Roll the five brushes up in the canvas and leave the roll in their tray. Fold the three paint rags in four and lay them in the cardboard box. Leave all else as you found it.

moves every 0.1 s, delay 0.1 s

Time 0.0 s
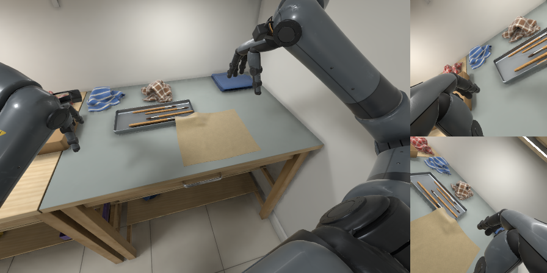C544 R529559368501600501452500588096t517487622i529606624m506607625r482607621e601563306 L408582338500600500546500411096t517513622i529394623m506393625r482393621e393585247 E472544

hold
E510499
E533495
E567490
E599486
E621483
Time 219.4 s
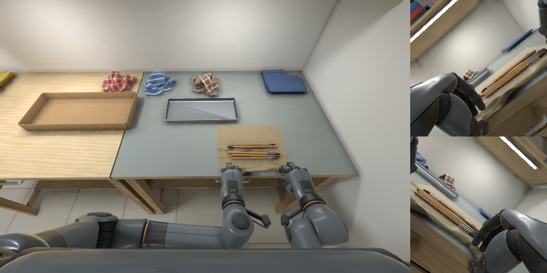C554 R574651313501587550498450587021t517528623i525565625m506565624r487540567e564601183 L523650311500587550499550413017t517470623i525436624m506436625r487460567e434618262 E500554

R499494507489500500500 L501494506489500500500t500503501m500497500
R498496509487500500500t500495500i500505500m500505500 L501496508487500500500t500506500i501494500m500494500
R498496509486500500500t500497500i500503500m500503500 L501496508486500500500t500502500i500499500m500498500
R498496509486500500500t500494500i501506500m500506500 L501496507486500500500t500506500i501494500m500494500
R498496508486500500500t500497500i500502500m500503500 L501497507486500500500t500502500i500499500m500499500e506499505
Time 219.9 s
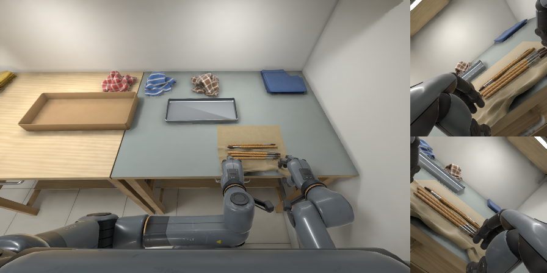C554 R573649316501595531499469595032t516522623i526571625m506571624r487540567e573603188 L523647314500595531499531405030t516476624i526430625m506430625r487460567e435618262 E500554

R498496508486500500500t500493500i501507500m500507500 L500497508486500500500t500507500i501493500m500494500
R498496507486500500500t500497500i500502500m500502500 L500496509486500500500t500501500i500499500m500499500
R499496508486500500500t500493500i501507500m500507500 L500496508486500500500t500506500i501494500m500494500
R499497507487500500500t500498500i500502500m500502500 L500498507487500500500t501501500i500499500m500499500
R499503505491500500500t500494500i501505500m500505500 L501503505492500500500t501507500i501494500m500494500
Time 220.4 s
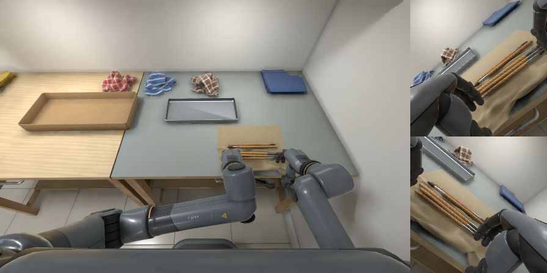C554 R572647319501600506499494600048t516515623i526579625m506579625r487540567e583609202 L524645318501600505499505400042t516482624i526424625m506424625r487460567e439617264 E500554

R499509503t501498500i500502500m500501500 L500509503t500501500i500499500m500499500
R499511503t501496500i500504500m500504500 L499511502t500506500i501494500m500494500
R499511503 L499511502t500505500m500495500
R500508503 L500507504
R500503504 L501503505t500501500m500499500
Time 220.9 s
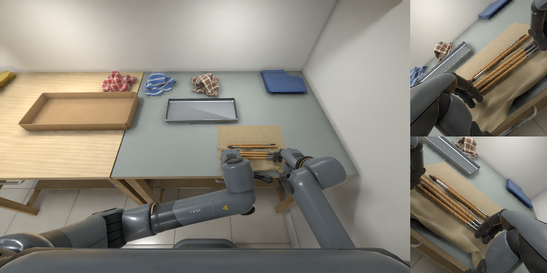C554 R572652321501600500499500600057t517510623i527584625m506584624r487540567e585611209 L524650319500600500499500400055t517489624i527417625m506417625r487460567e440617264 E500554

R500500505 L501500505t500501500i500499500m500499500
R500499505 L500500505
R500499505 L500500505
R501500505t500499500i500501500 L500500504t500501500i500499500
R501500504 L500500504
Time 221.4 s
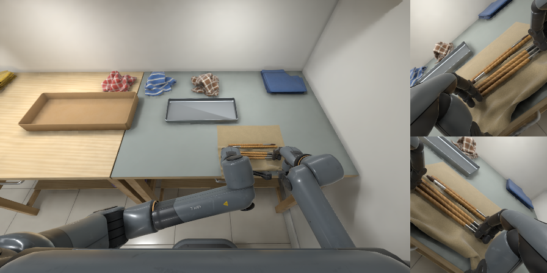C554 R572652323501600500499500600057t517510623i527584625m506584624r487540567e585612211 L524650322500600500499500400058t517490624i527416625m506416625r487460567e441617265 E500554

R500500504 L500500504
R500500505 L500500504
R500501505m500501500 L500500505t500501500m500499500
R500501504 L499500505
R499500504 L499499504
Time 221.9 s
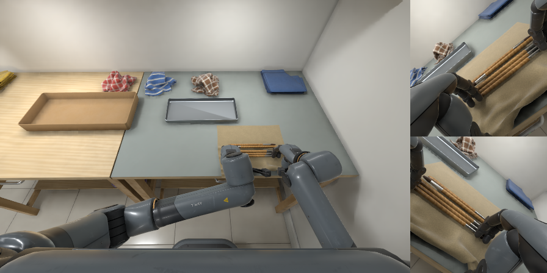C554 R572652326501600500499500600059t517509623i527584625m506585624r487540567e585613213 L524650324500600500499500400059t517491624i527416625m506415625r487460567e441617266 E500554

hold
L500500501
hold
hold
R504501498t500501500i500499500m500498500 L499501499t500499500m500501500
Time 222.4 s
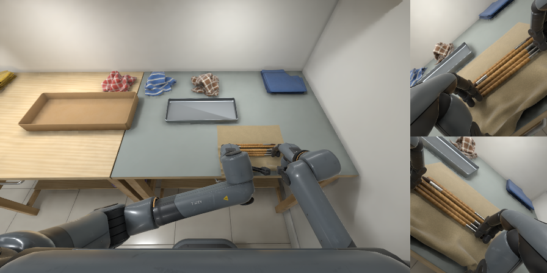C554 R572652327501600500499500600059t517509623i527584625m506585624r487540567e585613215 L524650325500600500499500400060t517492624i527416625m506415625r487460567e441617267 E500554

R507503497 L498502497t500496500i500501500m500502500r500500499
R505503498 L499503497t501491499i500504499m500505499r500500497
R502502499i500499500 L499503499t501486499i500507500m500507499
R500502500 L500503501t500503500i500499500m500498500r500500501
R500503500t500502500i500498500m500498500 L500502501t499506500i500498500m500498500
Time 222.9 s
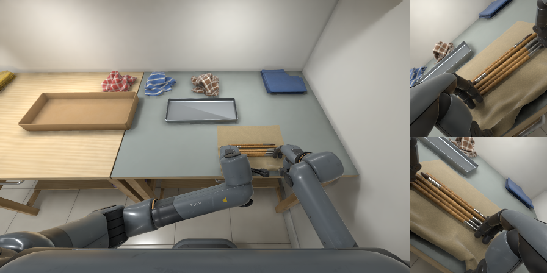C554 R574653326501600500499500600057t517510623i527583625m506583624r487540567e585612213 L523651325501600500499500400045t517481623i527420625m506421624r487460565e441617266 E500554

R499502501t500506500i500497500m500497500r500500499 L500502501t499508500
R499502502t500515499i500493500m500493499r500500497 L499502502t499504500i500499500m500501500
Rt501525496i499488499m500488498 L499502502t500503500i500499500m500502500
R500501502t502528494i499484498m500485497r500500497 L500502502t500499500i500502500
R500501502t501517496r500500497 L500502503t500494500i500502500e499498504
